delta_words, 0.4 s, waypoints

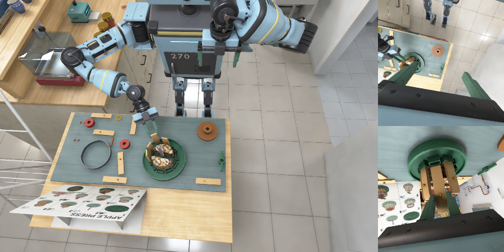R -203 894 416, 33 60 -73, 92 -1 40, 27. L 78 572 545, 0 100 0, 100 0 -8, 110. Base. Camera 1051, -4 89 45, 100 4 0

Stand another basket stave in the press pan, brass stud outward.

R down 7 near 3 tipnear 2 close 27 L right 0 B500500500
